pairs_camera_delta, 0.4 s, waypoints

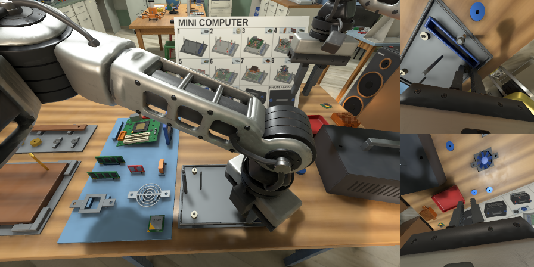R 255 -112 431, 0 71 70, -98 -12 12, 17. L 94 156 341, 0 72 70, 52 60 -61, 17. Base. Head -6 45. Camera 371, 0 -71 -70

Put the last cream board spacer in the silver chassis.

R: position x=+0 y=+0 z=+0 | L: position x=+0 y=-6 z=-6 rotation rx=+0.0 ry=-0.4 rz=+0.4 | base forward=+0 left=+0 turn_left=+0.0
